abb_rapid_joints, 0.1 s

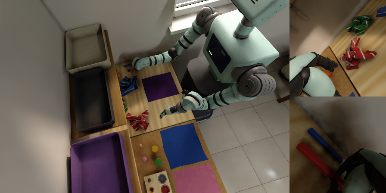R joints 37 4 4 71 12 -129 134, 527 -308 17, 0 0 -100, -1 -100 0, 4, tips 15 26 90, 15 49 92, 5 36 57. L joints 22 -7 5 134 50 -147 54, 420 203 183, 0 0 -100, -100 0 0, 81, tips 13 10 103, 18 -89 104, 3 -90 105. Torso joints 273. Base. Camera 568 387 955, -4 -40 -92, -96 25 -7
T_ROB_R: MoveAbsJ [37.0,3.5,4.3,71.1,11.6,-128.8,134.2], vmax, fine, tool0;
T_ROB_R: g_MoveTo 3.8;
T_ROB_R: Set_thumb [14.8,26.1,90.3];
T_ROB_R: Set_index [15.3,48.7,91.6];
T_ROB_R: Set_middle [5.1,36.4,57.1];
T_ROB_L: MoveAbsJ [22.3,-7.4,5.1,134.4,50.0,-146.8,53.8], vmax, fine, tool0;
T_ROB_L: g_MoveTo 80.6;
T_ROB_L: Set_thumb [12.7,10.3,103.3];
T_ROB_L: Set_index [17.8,-89.1,104.3];
T_ROB_L: Set_middle [3.4,-89.5,105.2];
Set_torso [272.9];
Set_base [0.0,0.0,0.0];

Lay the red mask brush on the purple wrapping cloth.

T_ROB_R: MoveAbsJ [36.5,2.9,4.4,74.3,11.8,-130.7,132.4], vmax, fine, tool0;
T_ROB_R: g_MoveTo 0.0;
T_ROB_R: Set_thumb [15.5,31.9,88.1];
T_ROB_R: Set_index [16.3,43.1,89.0];
T_ROB_R: Set_middle [5.0,36.4,56.0];
Set_base [0.1,0.0,0.0];
